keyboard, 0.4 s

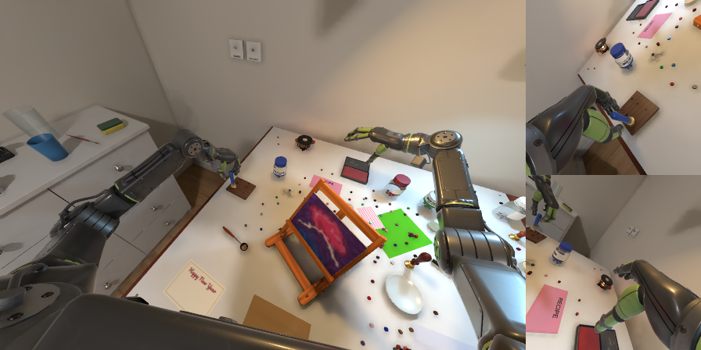R 355 425 505, -35 87 35, -63 -50 59, 96, tips 15 -12 123, 21 106 124, 4 106 125, -13 107 122, -28 104 102. L -127 502 455, -2 100 0, -72 -2 -70, 26, tips 15 -26 125, 24 -68 126, 6 -67 125, -10 -40 66, -22 -39 59. Base. Head 10 48. Camera 592, 0 74 67, 100 0 0

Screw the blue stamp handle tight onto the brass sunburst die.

L> d1 r2 s2 i1 q44
